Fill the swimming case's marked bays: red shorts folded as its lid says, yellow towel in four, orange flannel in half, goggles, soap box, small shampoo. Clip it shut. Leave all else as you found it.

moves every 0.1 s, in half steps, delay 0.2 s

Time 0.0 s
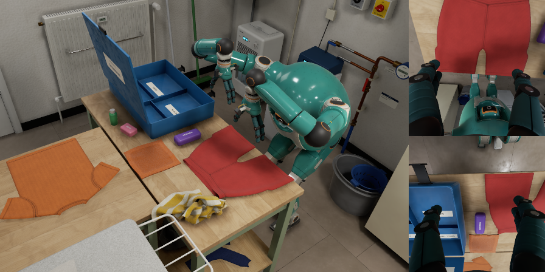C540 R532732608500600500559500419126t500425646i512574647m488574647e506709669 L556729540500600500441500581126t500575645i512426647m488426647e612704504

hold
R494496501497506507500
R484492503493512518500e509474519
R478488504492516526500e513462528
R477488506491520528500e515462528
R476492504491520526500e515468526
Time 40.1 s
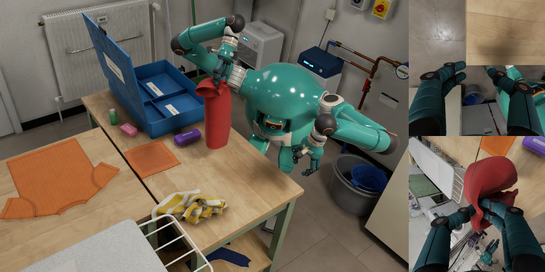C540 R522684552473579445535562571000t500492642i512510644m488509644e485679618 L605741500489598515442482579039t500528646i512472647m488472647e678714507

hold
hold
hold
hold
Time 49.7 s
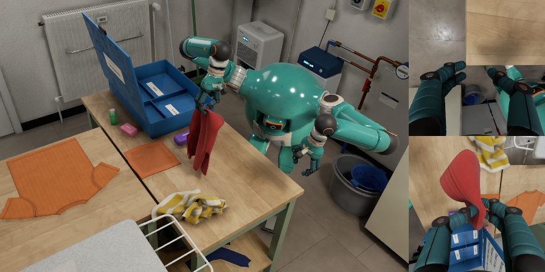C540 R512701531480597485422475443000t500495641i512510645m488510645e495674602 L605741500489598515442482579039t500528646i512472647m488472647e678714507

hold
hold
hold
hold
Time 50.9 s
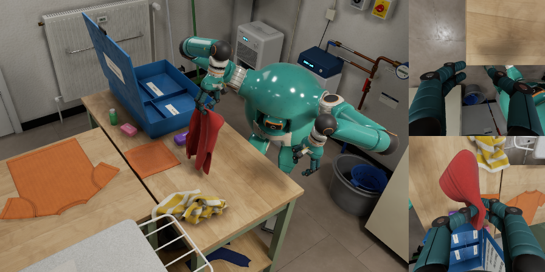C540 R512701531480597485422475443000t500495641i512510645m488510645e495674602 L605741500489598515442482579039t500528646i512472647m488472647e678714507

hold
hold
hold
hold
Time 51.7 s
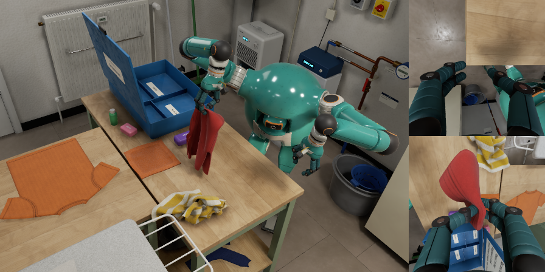C540 R512701531480597485422475443000t500494641i512510645m488510645e495674602 L605741500489598515442482579039t500528646i512472647m488472647e678714507

hold
hold
hold
hold
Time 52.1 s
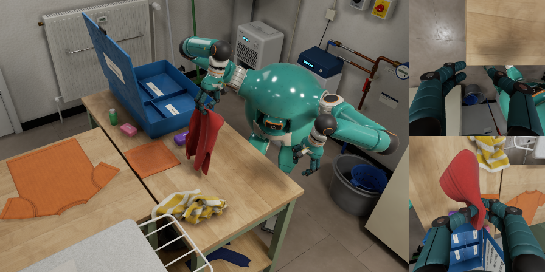C540 R512701531480597485422475443000t500494641i512510645m488510645e495674602 L605741500489598515442482579039t500528646i512472647m488472647e678714507

hold
R472500483
R445502465496502503500
R434504459497502505500
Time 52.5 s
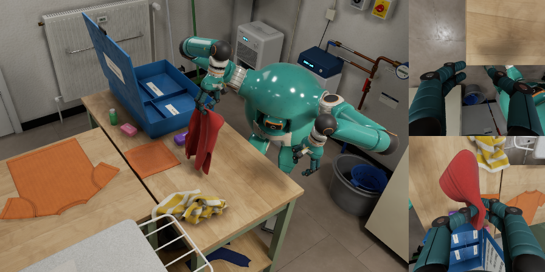C540 R510701530480597485422475443000t500494641i512510645m488510645e495675601 L605741500489598515442482579039t500528646i512472647m488472647e678714507

R436504459497500507500
R440502460495500507500
R447502463495500505500e505504485
R477514486498500502500e498502498
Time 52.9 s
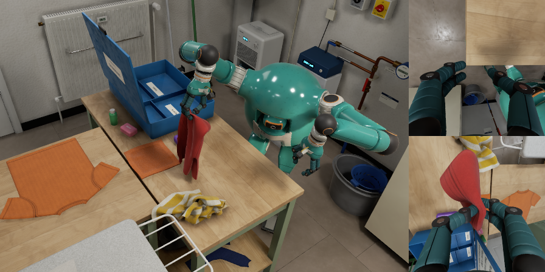C540 R494702520476595482423470444000t500495641i512510645m488510645e495678597 L605741500489598515442482579039t500528646i512472647m488472647e678714507

R512528508500500500500e488506510
R528538519502500498500t500521487e481510518
R531536523503500495500
R535530524
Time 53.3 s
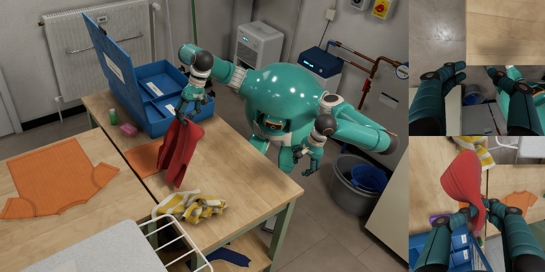C540 R496708521477596483423471444000t500495641i512510645m488510645e493679598 L605741500489598515442482579039t500528646i512472647m488472647e678714507

R538524528502500498500
R540520527501500496500
R540520527
R537522526504502497500
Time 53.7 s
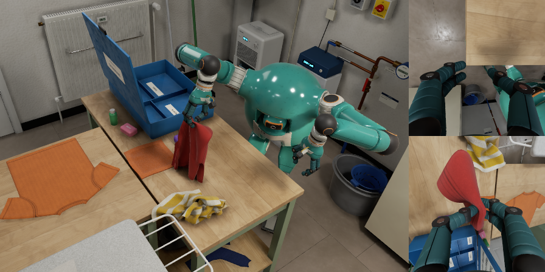C540 R503713526479596484422473443000t500495641i512510645m488510645e490680602 L605741500489598515442482579039t500528646i512472647m488472647e678714507

R535522524504502497500
R533526523503500495500
R531528523503500495500
R528528521503500495500
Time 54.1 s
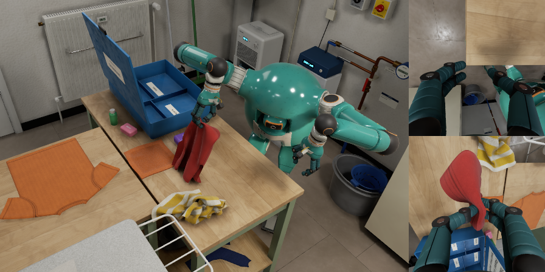C540 R511718531480597485422476443000t500495641i512510645m488510645e489681603 L605741500489598515442482579039t500528646i512472647m488472647e678714507

R526526522503500495500e488514502
R528528521503500495500
R528528519503500495500
R528528519503500495500
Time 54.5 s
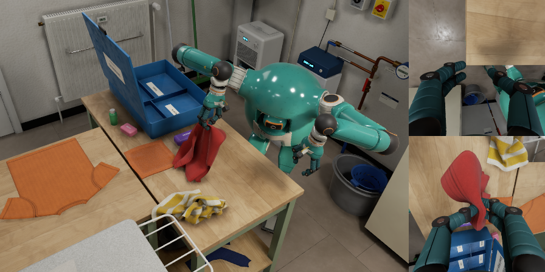C540 R517724536483598487421479442000t500495641i512510645m488510645e486683604 L605741500489598515442482579039t500528646i512472647m488472647e678714507

R524528520503500495500
R524534522503500495500
R528540521503502495500
R528542521503502495500
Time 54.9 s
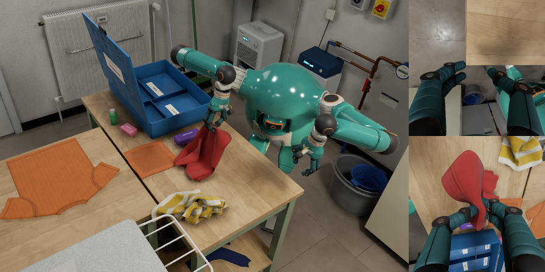C540 R523731540486598489421483442000t500495641i512510645m488510645e485685605 L605741500489598515442482579039t500528646i512472647m488472647e678714507

R528540519503500495500
R528540517503500495500
R529540515503500495500
R530540517503500495500
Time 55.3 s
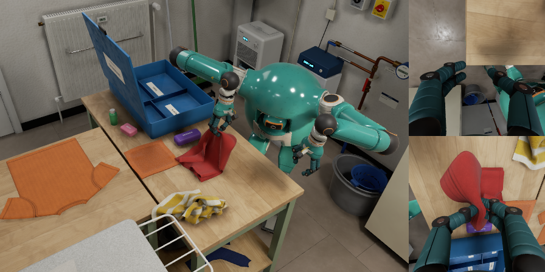C540 R530741545489599492420487442000t500494641i512510645m488510645e484687604 L605741500489598515442482579039t500528646i512472647m488472647e678714507

R528538519e501502496
R517522513502500498500
R507506505
hold
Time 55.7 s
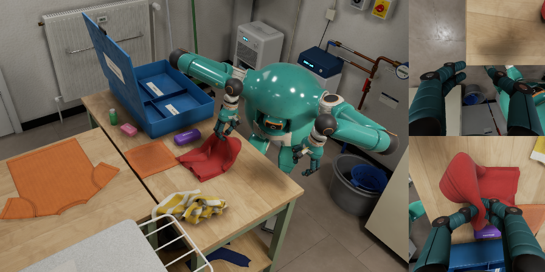C540 R534747548491599493420489441000t500494641i512510645m488510645e484688602 L605741500489598515442482579039t500528646i512472647m488472647e678714507

hold
hold
hold
hold
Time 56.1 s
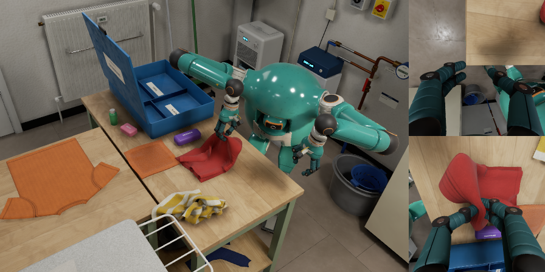C540 R535747548491599494420489441000t500494641i512510645m488510645e484688602 L605741500489598515442482579039t500528646i512472647m488472647e678714507

R512518510502500498500
R524534520501500496500
R529544523501500496500
R530546521503500495500
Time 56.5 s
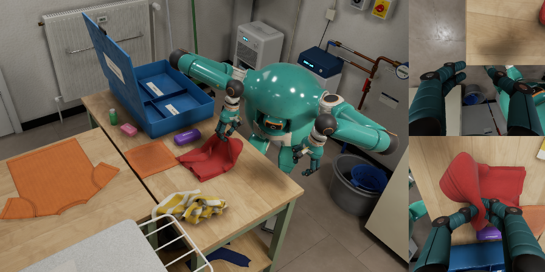C540 R537751550493600494420491441000t500494641i512510645m488510645e484689602 L605741500489598515442482579039t500528646i512472647m488472647e678714507

R530546519503500495500
R528542517503500495500
R523538516503502495500
R519534517503502495500
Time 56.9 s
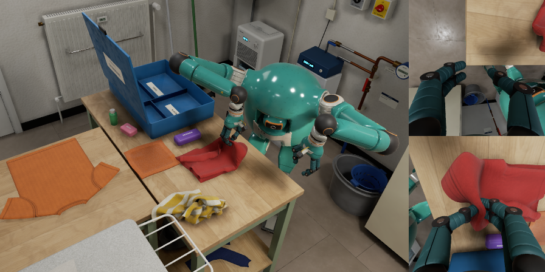C540 R543761554496600496420494441000t500494641i512510645m488510645e484692598 L605741500489598515442482579039t500528646i512472647m488472647e678714507

R519532517503500495500e504504489
R521534516
R523534516501500496500
R522532518503500495500
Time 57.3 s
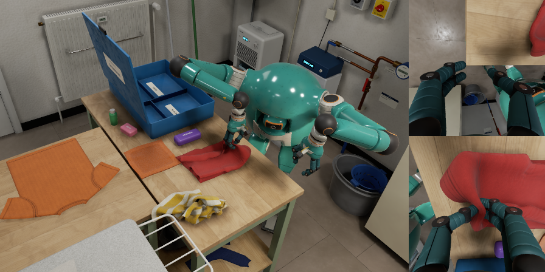C540 R548768558498600498419497441000t500494641i512510645m488510645e485693595 L605741500489598515442482579039t500528646i512472647m488472647e678714507

R513524514
R508518509
R507514507
R507514507
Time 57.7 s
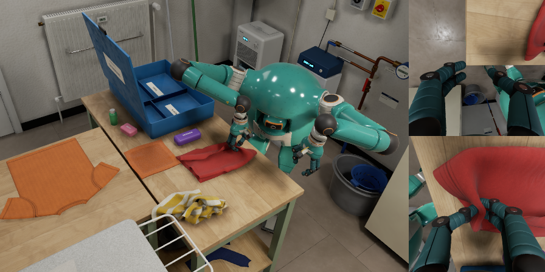C540 R551774561500600499419500441000t500494641i512510645m488510645e486695592 L605741500489598515442482579039t500528646i512472647m488472647e678714507

hold
R502504500
hold
hold
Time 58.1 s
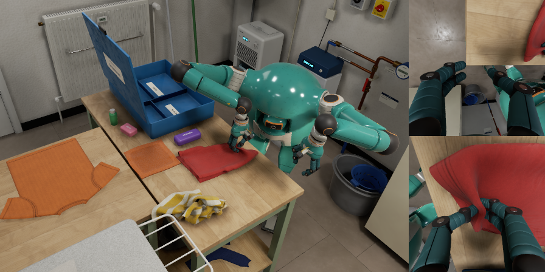C540 R552775562500600500419500441000t500494641i512510645m488510645e486696591 L605741500489598515442482579039t500528646i512472647m488472647e678714507

R500500500
hold
Rt500515492i500485493m500484493
R500502500t500500501i500497499m500497499
Rt500489504i500506501m500506501
Rt500487504i500507501m500507501
Rt500488503i500506501m500507501
R500502500t500489502i500505501m500506501
Rt500490501i500504500m500505500
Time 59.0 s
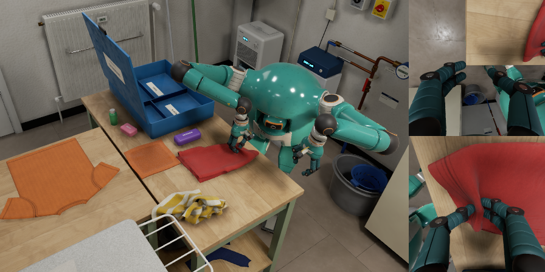C540 R552775562500600500419500441014t500484645i512516646m488515646e486696591 L605741500489598515442482579039t500528646i512472647m488472647e678714507

Ri500503500m500503500
hold
R500502500t500494500i500505500m500504500
hold
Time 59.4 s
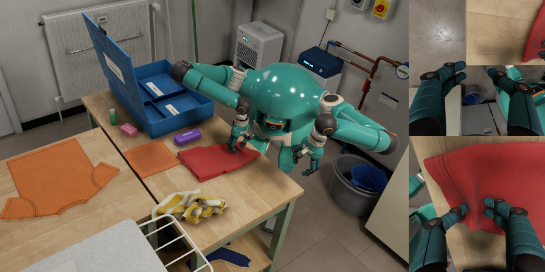C540 R552776562500600500419500441028t500474646i512520646m488520647e486696591 L605741500489598515442482579039t500528646i512472647m488472647e678714507

Rt500494500i500506500m500506500
Rt500494500i500505500m500505500
R500502500t500493500i500506500m500506500
Rt500494500i500506500m500506500
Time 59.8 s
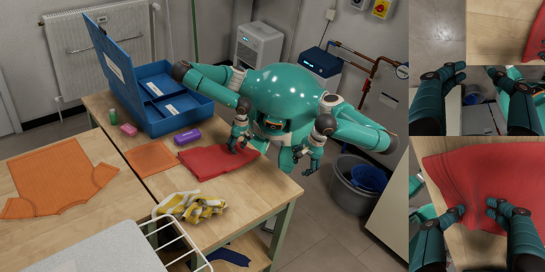C540 R552776562500600500419500441038t500469646i512525646m488525646e486696591 L605741500489598515442482579039t500528646i512472647m488472647e678714507

Ri500504500
hold
R500502500t500495500i500505500m500506500
Rm500506500
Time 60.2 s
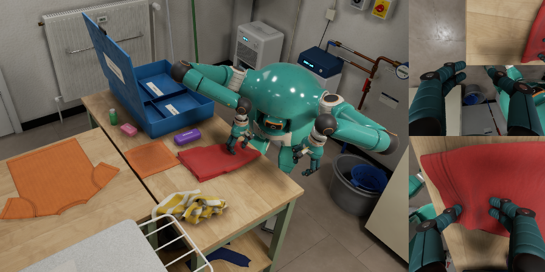C540 R552776562500600500419500441050t500463645i512531646m488531646e486696591 L605741500489598515442482579039t500528646i512472647m488472647e678714507

Rt500494500i500507500m500509500
Rt500494500i500507500m500509500
Ri500506500
R500502500i500505500m500505500
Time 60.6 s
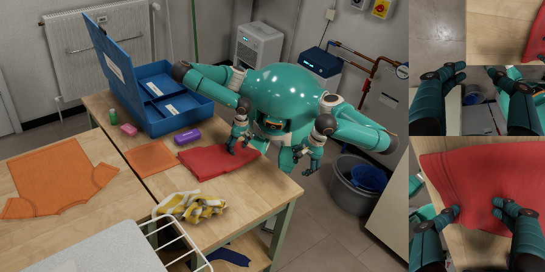C540 R552776562500600500419500441062t500459645i512537646m488538646e486696591 L605741500489598515442482579039t500528646i512472647m488472647e678714507

Rt500499500i500501500m500501500
Rt500507500i500494500m500494500
Rt500515498i500488499m500488499
Rt500520497i500484498m500484498
hold
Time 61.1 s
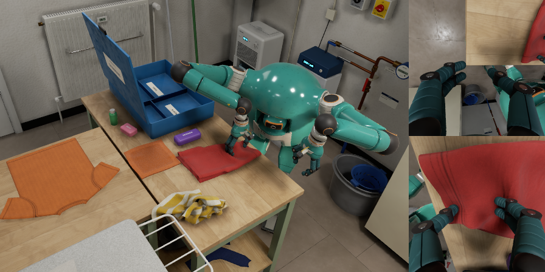C540 R552776562500600500419500441055t500463645i512534646m488536646e486696591 L605741500489598515442482579039t500528646i512472647m488472647e678714507

Rt500507499i500492499m500492499
R500498500t500501501i500497501m500496501
R500488500t500499502m500499501
R498478498t500498502m500500501
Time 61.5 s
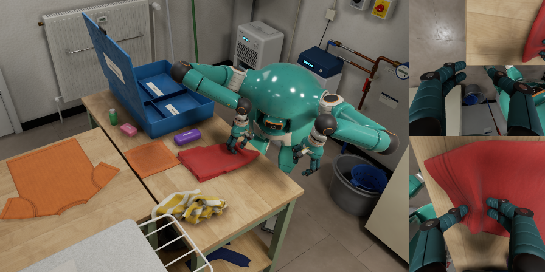C540 R552776562500600500419500441030t500476643i512522645m488524645e486696590 L605741500489598515442482579039t500528646i512472647m488472647e678714507

R498472498t500499501m500500501
R498470498t500491501i500510501m500509501
R500500500t500486501i500516501m500514501
hold
